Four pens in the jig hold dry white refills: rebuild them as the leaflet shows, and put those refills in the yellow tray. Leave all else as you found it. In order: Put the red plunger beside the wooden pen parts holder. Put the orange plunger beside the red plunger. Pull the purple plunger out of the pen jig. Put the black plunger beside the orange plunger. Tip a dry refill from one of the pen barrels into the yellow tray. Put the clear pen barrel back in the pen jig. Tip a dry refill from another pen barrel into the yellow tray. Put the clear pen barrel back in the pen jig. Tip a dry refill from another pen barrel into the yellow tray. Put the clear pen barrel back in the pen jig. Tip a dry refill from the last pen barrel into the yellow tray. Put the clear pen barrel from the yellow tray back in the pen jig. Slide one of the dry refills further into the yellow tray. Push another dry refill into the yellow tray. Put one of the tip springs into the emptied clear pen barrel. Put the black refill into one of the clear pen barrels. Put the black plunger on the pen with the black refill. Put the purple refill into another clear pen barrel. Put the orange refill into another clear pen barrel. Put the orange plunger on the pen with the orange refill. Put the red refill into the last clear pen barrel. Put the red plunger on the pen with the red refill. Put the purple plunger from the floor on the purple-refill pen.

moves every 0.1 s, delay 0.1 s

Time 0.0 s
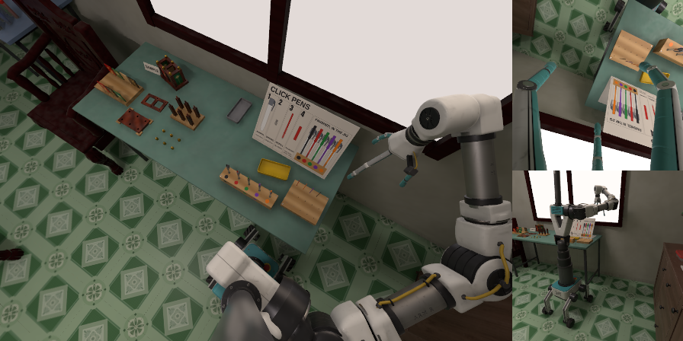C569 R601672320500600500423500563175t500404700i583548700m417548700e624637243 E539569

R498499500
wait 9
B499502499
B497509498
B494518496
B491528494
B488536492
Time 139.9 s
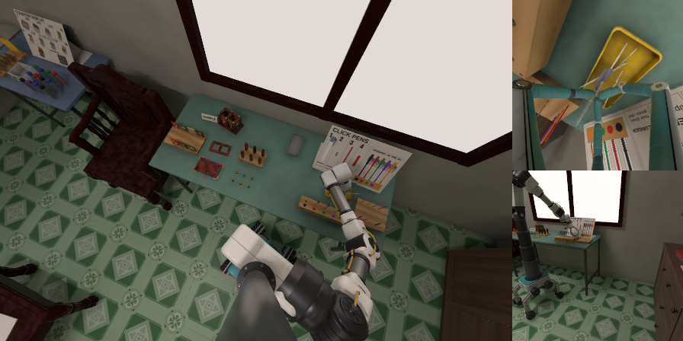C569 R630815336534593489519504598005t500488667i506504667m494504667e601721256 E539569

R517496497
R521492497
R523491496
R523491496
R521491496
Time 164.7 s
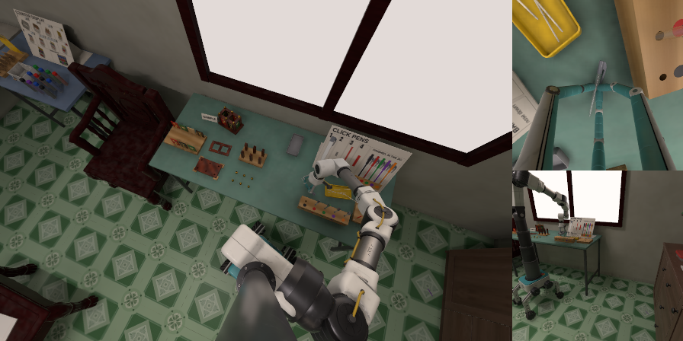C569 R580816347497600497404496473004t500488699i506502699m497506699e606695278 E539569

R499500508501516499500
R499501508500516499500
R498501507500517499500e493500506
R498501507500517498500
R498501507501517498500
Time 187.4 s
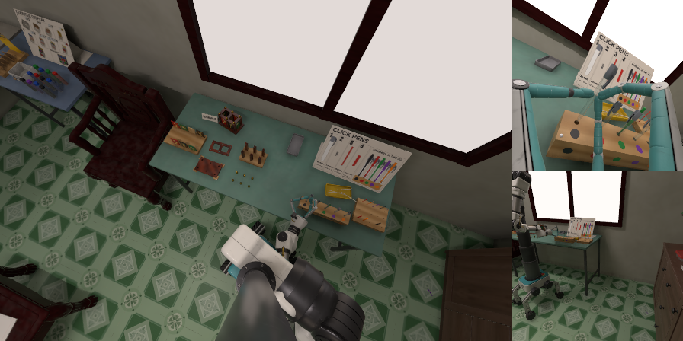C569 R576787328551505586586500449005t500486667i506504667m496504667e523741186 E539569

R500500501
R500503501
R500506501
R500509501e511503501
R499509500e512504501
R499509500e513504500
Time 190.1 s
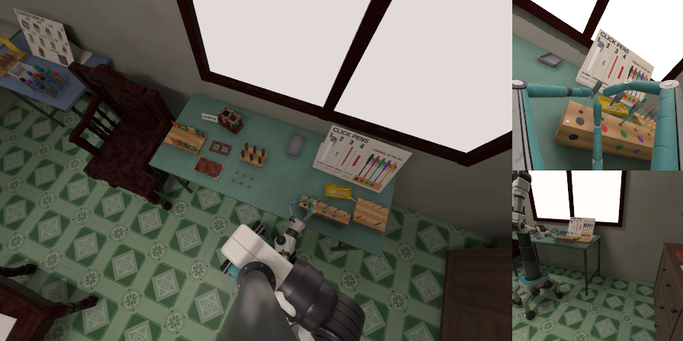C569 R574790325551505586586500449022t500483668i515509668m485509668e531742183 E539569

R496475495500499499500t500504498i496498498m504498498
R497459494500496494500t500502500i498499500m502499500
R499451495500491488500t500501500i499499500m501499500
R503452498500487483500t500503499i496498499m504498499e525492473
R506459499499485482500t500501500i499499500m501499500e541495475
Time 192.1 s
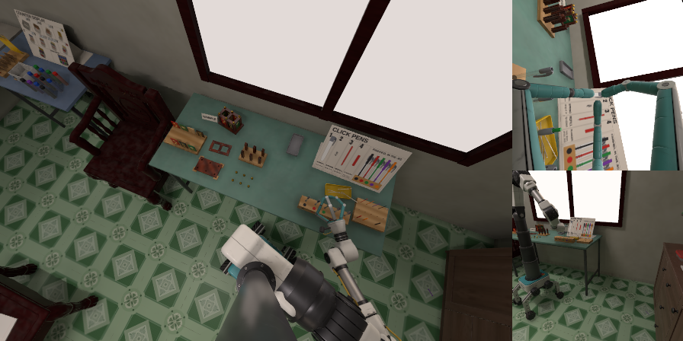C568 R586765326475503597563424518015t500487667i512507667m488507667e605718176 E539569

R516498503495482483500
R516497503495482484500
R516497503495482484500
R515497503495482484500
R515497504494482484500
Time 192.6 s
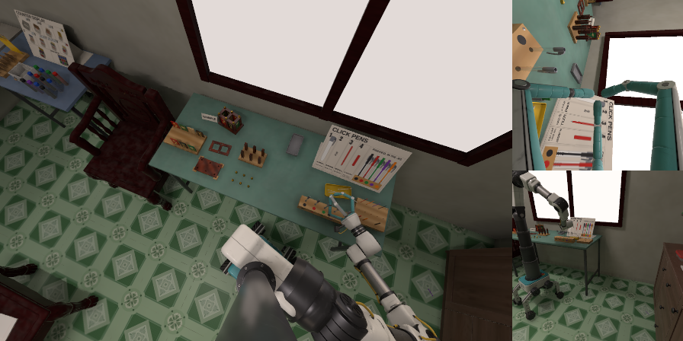C569 R592766326454518587536414537015t500487667i512507667m488507667e623703187 E539569

R514497504494481485500
R514497504494481485500
R514497504494481485500
R514496505495481485500
R515496505495481485500
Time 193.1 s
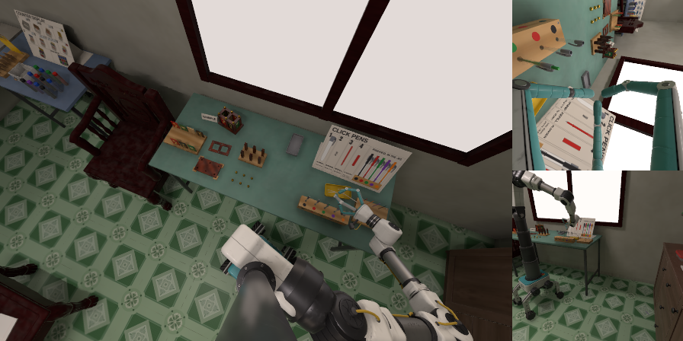C569 R597767327439536570505413549015t500487667i512507667m488507667e634690200 E539569

R514497505494480486500
R514497505494480486500
R514497505494480486500
R514497505494480486500
R513497505495480486500
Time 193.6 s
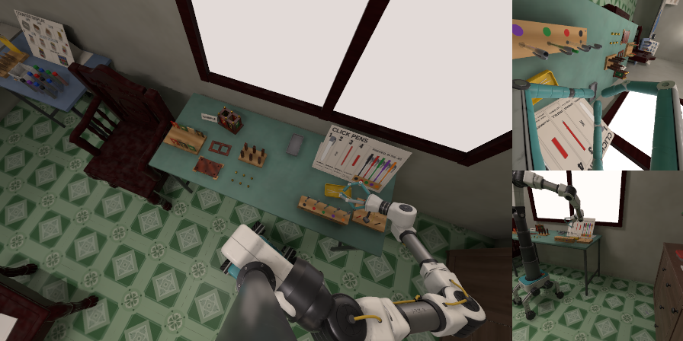C569 R604767327431554548472419552015t500487667i512507667m488507667e638680216 E539569

R512497505495480486500
R512497505495480487500
R512496506495479487500
R512497506495479487500
R512497506496479487500
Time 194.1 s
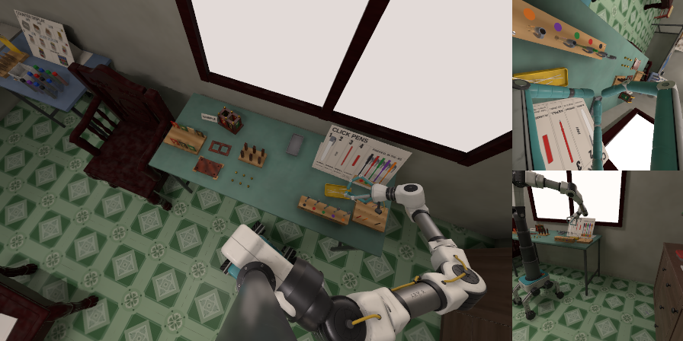C569 R610768327433570523443431545015t500487667i512507667m488507667e639673233 E539569

R512498505496479487500
R511498504496479487500
R511497505497479487500
R511498504497479488500
R511498504497479488500
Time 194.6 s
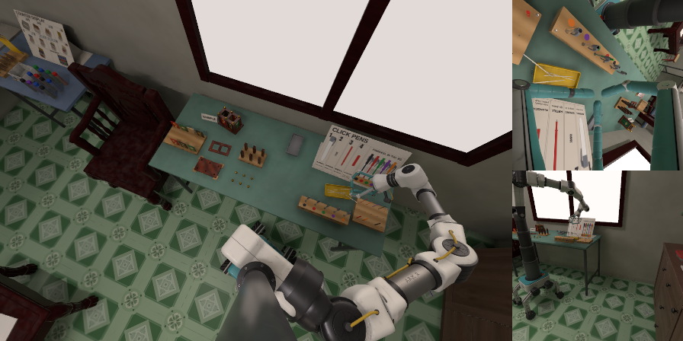C569 R616768328443582500421445527015t500487667i512507667m488507667e635668249 E539569

R510499504497479488500
R509498504498480488500
R506498503499485492500
hold
hold
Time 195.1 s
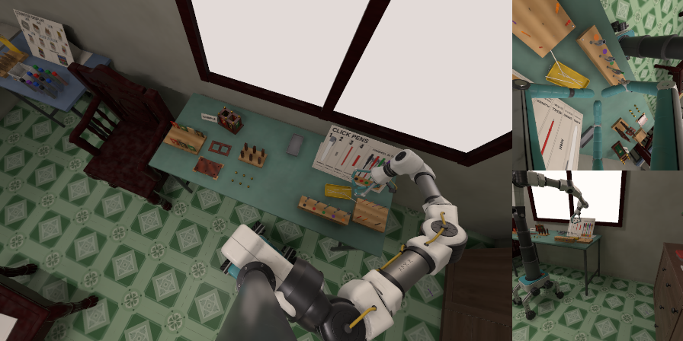C569 R622768328458589484409458504015t500487667i512507667m488507667e630664261 E539569

hold
hold
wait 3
R497498499
hold
hold
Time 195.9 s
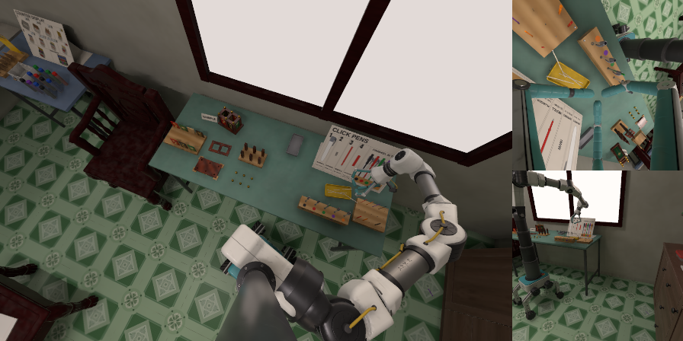C569 R622768328459589483409459503015t500487667i512507667m488507667e630664262 E539569

hold
R502499500499493496500e495506505
R506499502499486492500
R509499503499480489500
R509499503500479489500
R510498503500478489500e492496513
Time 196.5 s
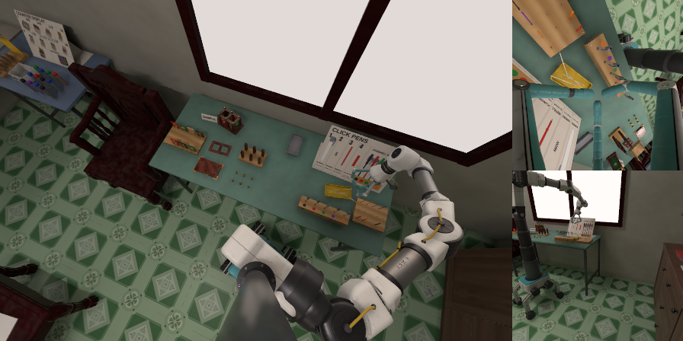C569 R624769328467592478407465492015t500487667i512507667m488507667e628664265 E539569

R510498502501478489500e495497509
R510499502501478488500e496497507
R510500502501479488500
R509503502502479488500
R508509501502479489500
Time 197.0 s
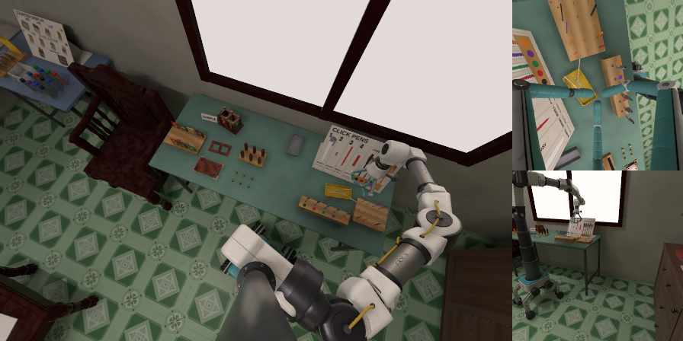C569 R631769329491596472410480462015t500487667i512507667m488507667e626661269 E539569

R508522499502479489500e498507501
R507536497502480489500e497518501
R504551497502483491500e493528504
R502560497503487493500
R501561495502491495500
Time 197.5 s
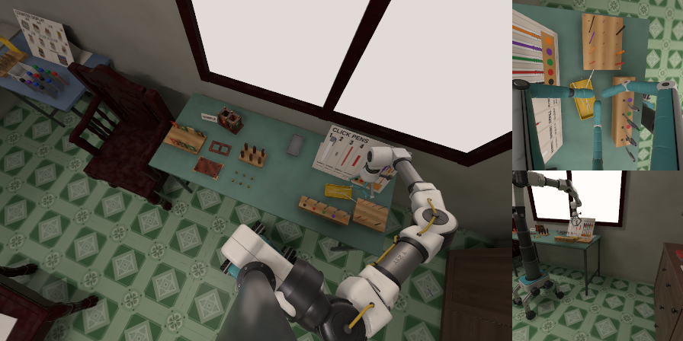C569 R637780329514596476423495437015t500487667i512507667m488507667e625663270 E539569

R503557493502494496500e489541501
R505549492e490541498
R507543491e490539496
R507536492
R505528493
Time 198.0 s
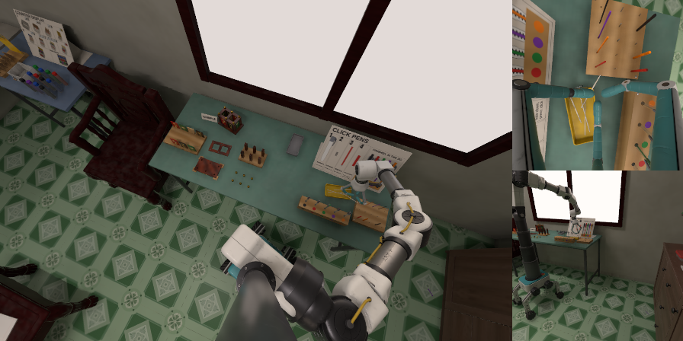C569 R639804326520596479429499430015t500487667i512507667m488507667e620679271 E539569

R502517495
hold
R499501499
hold
hold
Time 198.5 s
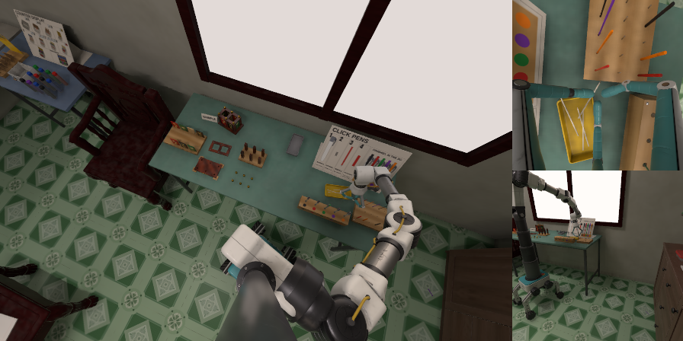C569 R641812325520596479429500430015t500487667i512507667m488507667e618686271 E539569

hold
R501506499500499500500
R502513498500498500500
R502517497
R502513498500498499500
R501508498
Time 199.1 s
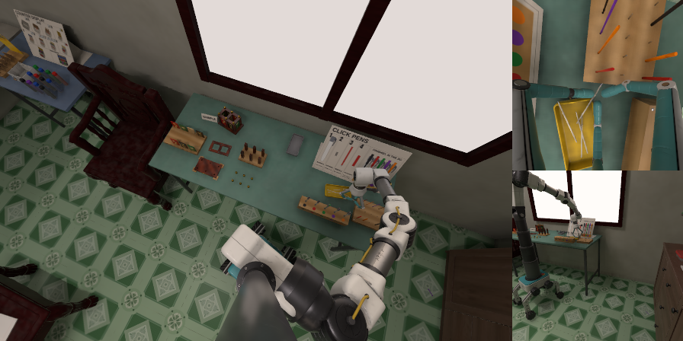C569 R642816324520596479430499429015t500487667i512507667m488507667e616689271 E539569

hold
hold
Rt500502501i498499501m502499501
Rt500505501i496498501m504498501
Rt500505500m504498500
Rt500506500i495497500m505497500
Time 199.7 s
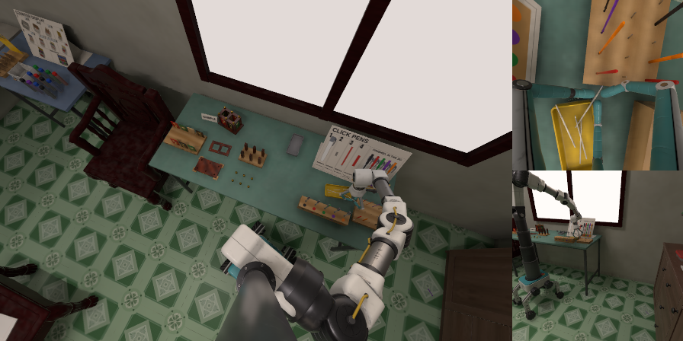C569 R643818324521595479431500428011t500489668i510506668m490506668e615691271 E539569

Rt500505500i495497500m504497500
Rt500505500i495497500m504497500
Rt500501498i499499498m502499498
Rt500502497i498498496m503498496
Rt500502498
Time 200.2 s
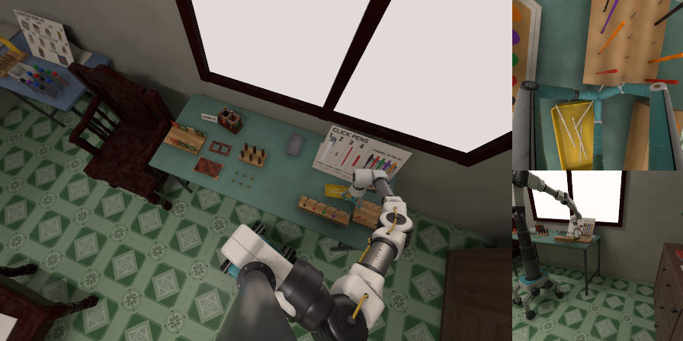C569 R643818324521596479431500428000t500495668i506504669m494504669e615690271 E539569

Rt500503500i497497498m504497498
hold
hold
hold
hold
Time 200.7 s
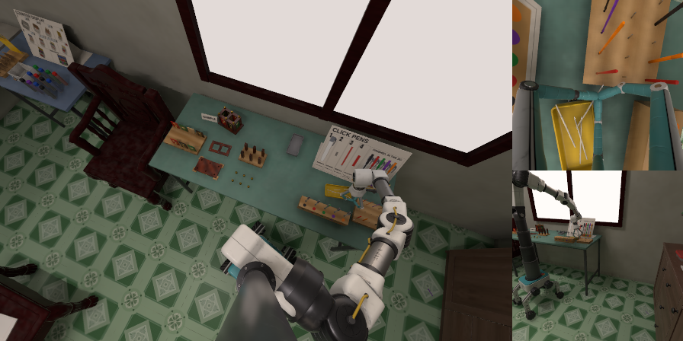C569 R643818324521596479431500428000t500495667i506504668m494504668e615690271 E539569

hold
R498498500
R495497503500498500500
R491497507500496499500
R488496510499495499500
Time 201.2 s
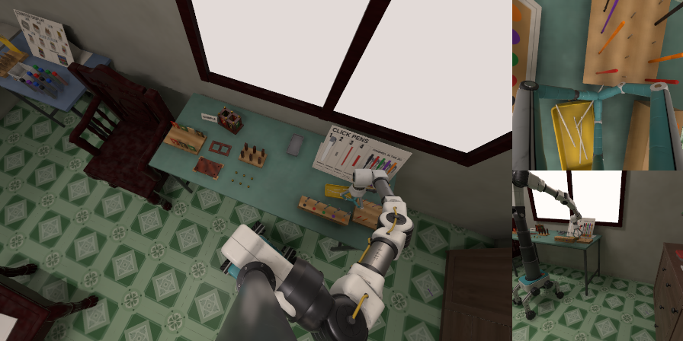C569 R642818324521596479431500428000t500495667i506504668m494504668e615690271 E539569

R487496510499494499500
R489496509499494499500
R491498508500494500500
R492499507500494500500
R493499506501494501500
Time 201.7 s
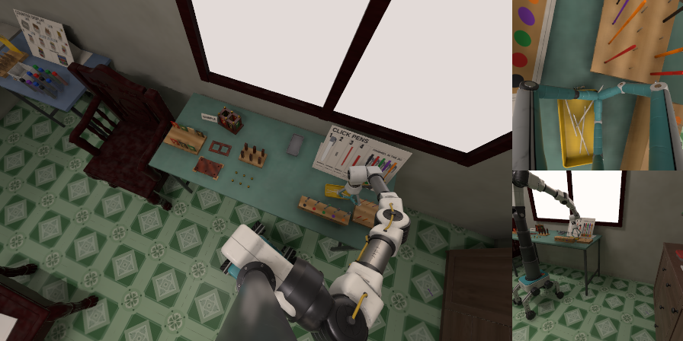C569 R638817328524595481437500422000t500495667i506504668m494504668e613690274 E539569

R493499505501493501500
R494499505501493501500
R494500505501493501500t500502500m504496496
R494500505501494501500
R495500504502494502500
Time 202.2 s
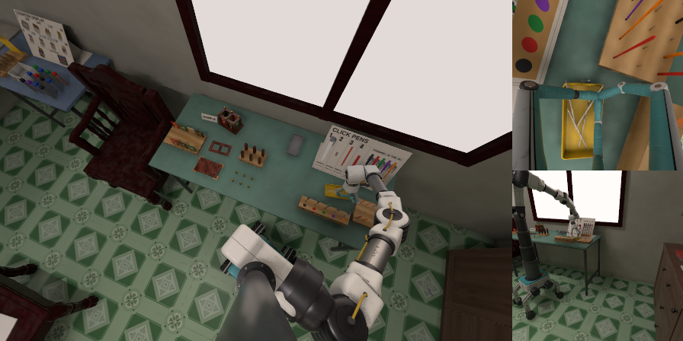C569 R636818331524596484445500416000t500495667i506504668m494504668e613690275 E539569

R496500503502494502500
R497500503502494503500
R495501504501494503500
R495501504501495503500
R495501504502495503500
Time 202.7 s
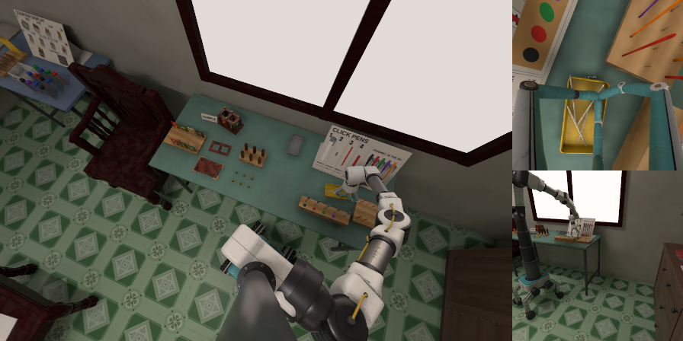C569 R634818333522597488453500412000t500495667i506504668m494504668e613690274 E539569

R496500503502495502500
R496500502502495502500
R497500501501496501500
hold
R498499500
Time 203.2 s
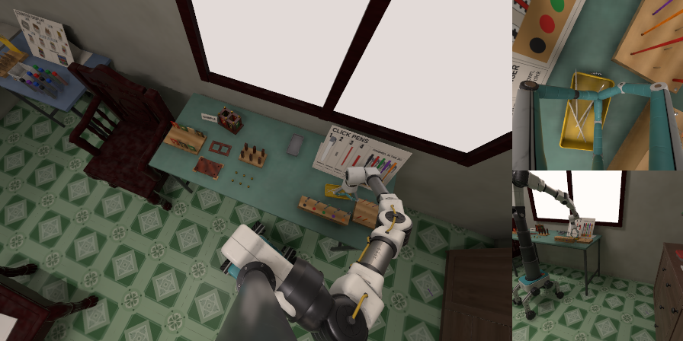C569 R633819335520598492459500409000t500495667i506504668m494504668e614690272 E539569

hold
hold
Rt500501500i498498499m502498498
Rt500500499i499500500m501500500
Rt500499500i501501500m499501500
Rt500498500i502501500m498501500
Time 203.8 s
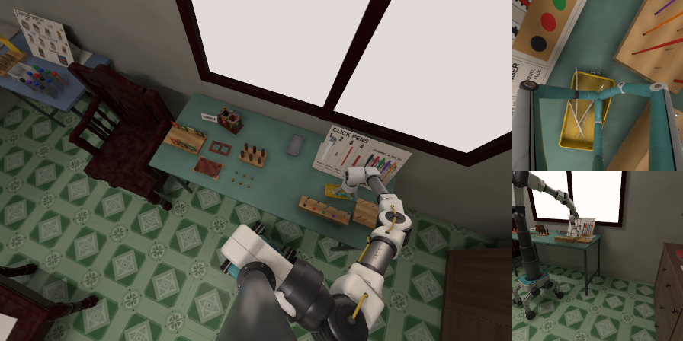C569 R633819335519598492460500408000t500495667i505504669m494504669e614690272 E539569

Rt500497501i503501500m497501500
Rt500496500i503502499m497501499
Rt500494500i504502499m497502499
Rm498501499
Ri502500500
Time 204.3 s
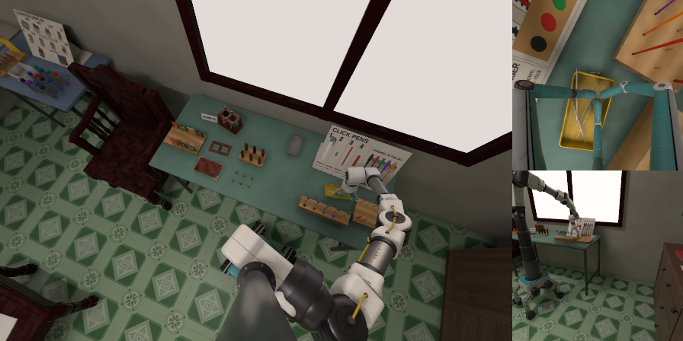C569 R633819335519598492460500408010t500490667i510506668m490506668e614690272 E539569

hold
R499493500500501501500t500495500i505502500m495502500
R499484500500503501500t500490500i509505500m490505500
R499480502500508502500t500491500
R498484503501514503500
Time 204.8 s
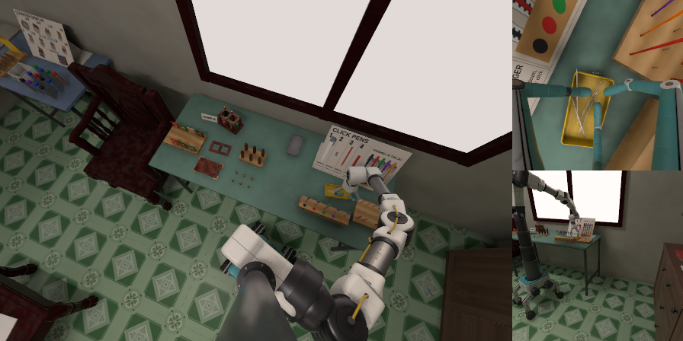C569 R633817335519598492458500409028t500479668i518510668m482510668e615689272 E539569

R497491504501519505500m499501500
R497495505501522506500
R498497505501523506500
R497497506501524506500
R498497505502524506500
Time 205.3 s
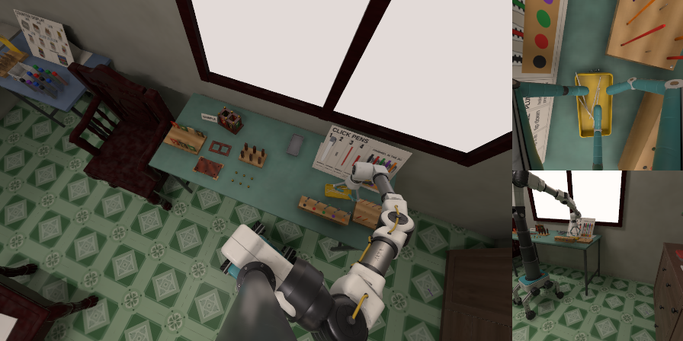C569 R632814337508599489434497425034t500477668i520512668m480512668e615689272 E539569

R497497505502524506500
R498497504502523506500
R498497505501523506500
R498497505501523506500
R497497504501524506500
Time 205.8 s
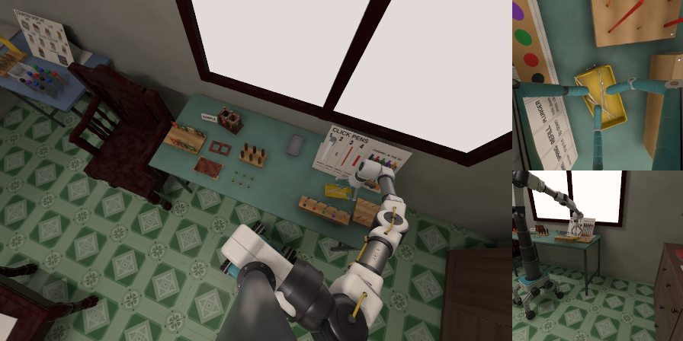C569 R631813339495599491413491452034t500477668i520512668m480512668e612693273 E539569

R498496504502524505500
R498497503502524505500
R497497503502523506500
R497497503501522506500
R497500503501519505500
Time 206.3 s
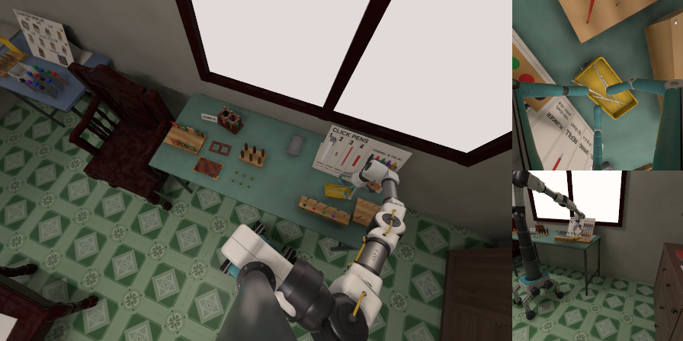C569 R629813342484599496402484485034t500477668i520512668m480512668e611696272 E539569

R497505502501514503500
R497508501501508502500
hold
hold
hold
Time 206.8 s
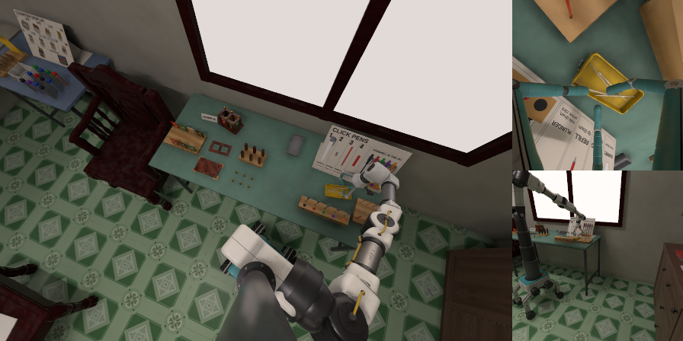C569 R629815343480598500402480500034t500477668i520512668m480512668e608699273 E539569

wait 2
R498498498
hold
R499497497
R499497498
hold
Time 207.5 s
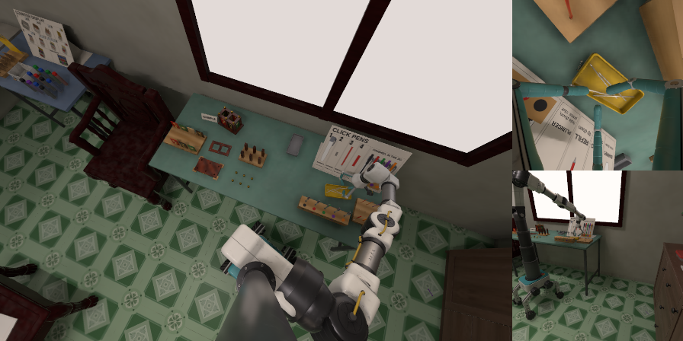C569 R629815343480598500402480500034t500477668i520512668m480512668e608699272 E539569

hold
hold
R495502500500499500500
R493505500500498500500
R491507501500497500500
R491507502500496499500
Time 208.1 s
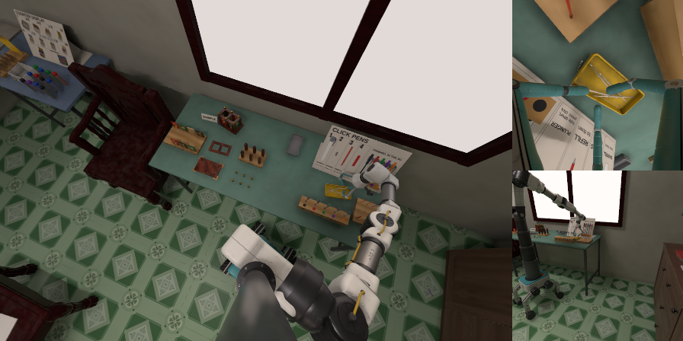C569 R628816343480598500402480499034t500477668i520512668m480512668e606700273 E539569

R494506501
R495504500
R496502498500500500500
R496500497
R494499497
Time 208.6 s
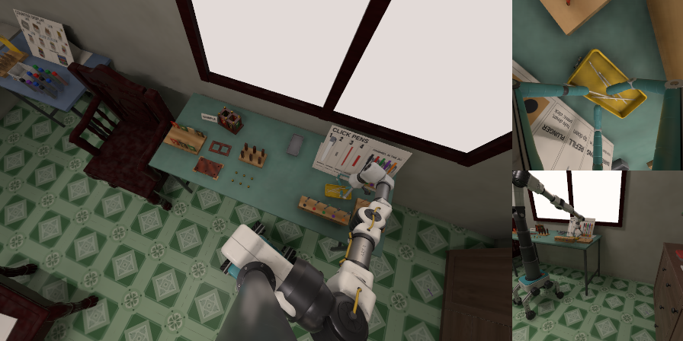C569 R627819344480598499402480496034t500477667i520512668m480512668e599703278 E539569

R492499497
R491499497
R490499497
R490499497t500499501
R491498497
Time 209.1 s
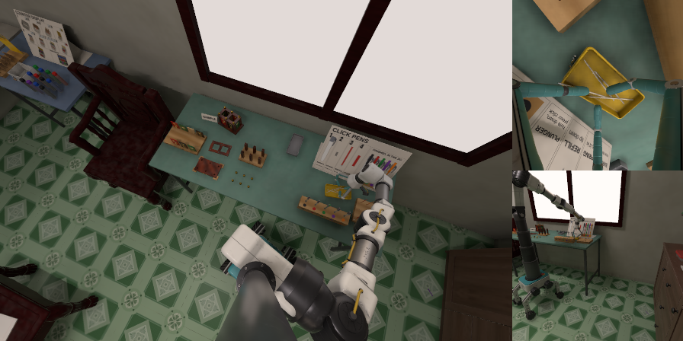C569 R624819343480598499402480496034t500477667i520512668m480512668e604702275 E539569

R493495498
R495491498
R497486499
R498483499
R499486499
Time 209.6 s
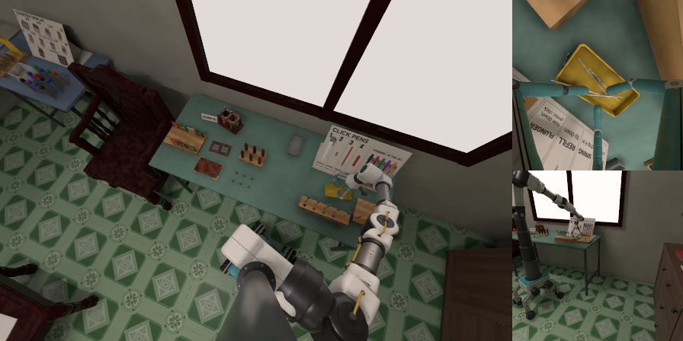C569 R622818343480598499402480496034t500476668i520512668m480512668e609700271 E539569

R498491499
hold
hold
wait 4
R499499500
hold
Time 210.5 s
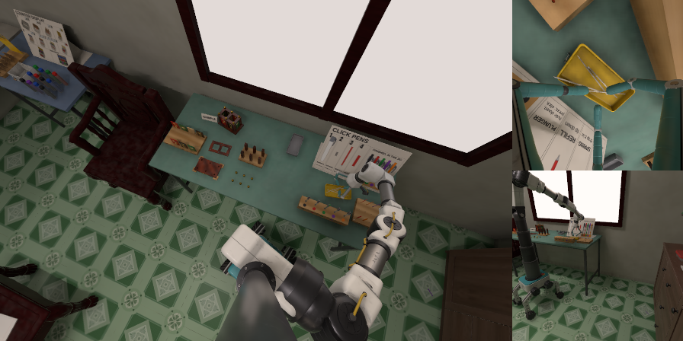C569 R622815343480598499402480496034t500476668i520512668m480512668e612698270 E539569

hold
R498498500
hold
hold
R504502501
R510506502
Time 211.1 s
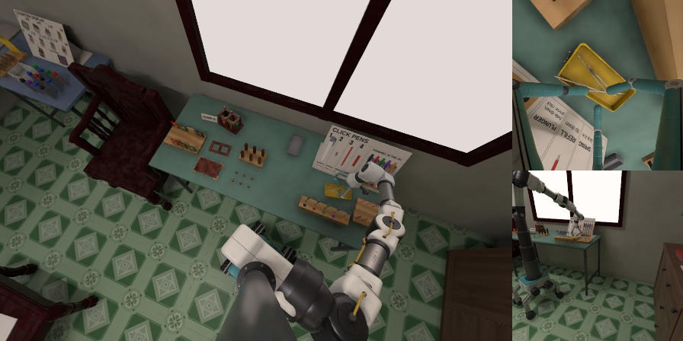C569 R622815343480598499402480496034t500476668i520512668m480512668e611698270 E539569

R511510502
R507510501
R500508498e471516515
R497504497e484513505
R498501498e493511497
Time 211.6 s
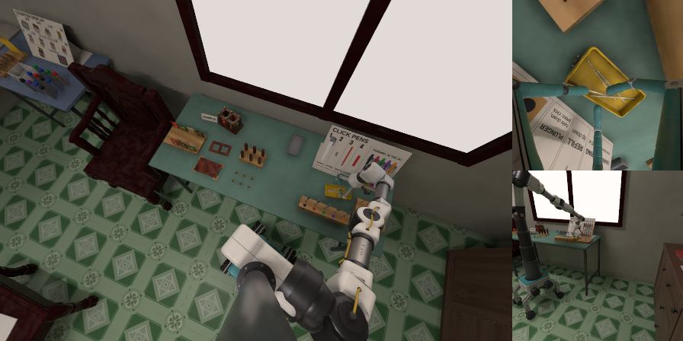C569 R626819344479598499402479496034t500477668i520512668m480512668e599704278 E539569

R499499499e496508496
R499499499t500499500
hold
hold
Rt500498501
